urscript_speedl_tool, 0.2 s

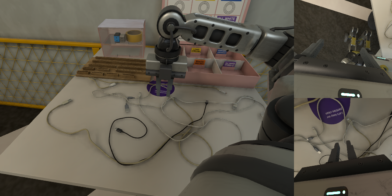R 54 296 360, 0 100 0, 99 0 -15, 21. L -377 -48 -146, 0 100 0, 77 0 64, 110. Base. Head -40 42. Camera 364, 0 67 74, 100 0 0

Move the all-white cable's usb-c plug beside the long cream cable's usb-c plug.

speedl(in_tool([0.069, -0.193, -0.050, 0.00, 0.00, -0.13]), a=5) # right
rq_move(206) # right
speedl(in_tool([0.000, 0.000, 0.000, 0.00, 0.00, 0.00]), a=5) # left
rq_move(0) # left
set_base([0.000, 0.000, 0.00])
set_head([0.00, 0.00])
